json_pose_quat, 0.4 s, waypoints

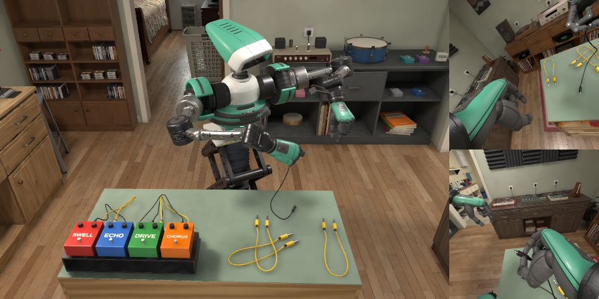R 552 -41 275, -46 48 -75, 72 70 0, 0, tips 17 35 106, 19 56 108, 7 45 62, -10 43 56, -22 41 51. L 487 205 254, 7 -12 -99, -99 9 -8, 14, tips 15 -26 125, 15 -67 125, 6 -44 75, -10 -40 66, -21 -39 60. Base. Camera 1478 -682 992, -79 32 -53, 40 92 -3
{"right": {"position": [0.552, -0.041, 0.275], "rotation": [0.328, -0.363, -0.861, -0.139], "gripper": 0.000, "thumb": [0.017, 0.035, 0.106], "index": [0.019, 0.056, 0.108], "middle": [0.007, 0.045, 0.062], "ring": [-0.010, 0.043, 0.056], "little": [-0.022, 0.041, 0.051]}, "left": {"position": [0.487, 0.205, 0.254], "rotation": [0.016, 0.672, -0.737, 0.068], "gripper": 0.014, "thumb": [0.015, -0.026, 0.125], "index": [0.015, -0.067, 0.125], "middle": [0.006, -0.044, 0.075], "ring": [-0.010, -0.040, 0.066], "little": [-0.021, -0.039, 0.060]}, "base": [0.000, 0.000, 0.000]}

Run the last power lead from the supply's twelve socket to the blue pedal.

{"right": {"position": [0.546, -0.028, 0.385], "rotation": [0.403, -0.485, -0.726, -0.273], "thumb": [0.018, 0.041, 0.103], "index": [0.020, 0.049, 0.105], "middle": [0.007, 0.045, 0.063], "little": [-0.021, 0.040, 0.052]}, "left": {"position": [0.509, 0.130, 0.194], "rotation": [0.099, 0.679, -0.717, 0.127], "gripper": 0.022, "thumb": [0.016, -0.022, 0.125], "index": [0.015, -0.071, 0.125]}}
